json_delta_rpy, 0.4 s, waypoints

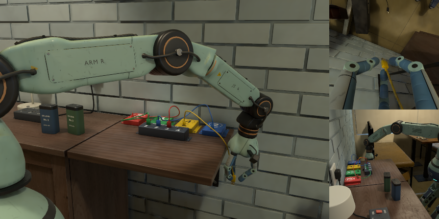R 459 -446 710, 5 17 -98, 19 97 17, 24, tips 0 -20 147, 18 10 146, -17 10 147. Base. Camera -418 -411 1159, 94 22 -26, 23 -97 1

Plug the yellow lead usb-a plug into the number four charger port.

{"arm": {"position": {"x": 0.0, "y": 0.2, "z": -1.9}, "rotation": {"roll": 0.2, "pitch": -0.1, "yaw": -0.4}, "grip": 0.11, "thumb": {"thumb_x": 0.0, "thumb_y": 6.0, "thumb_z": -0.9}, "index": {"index_x": -3.9, "index_y": -2.0, "index_z": 0.1}, "middle": {"middle_x": 4.4, "middle_y": -1.7, "middle_z": 0.0}}}
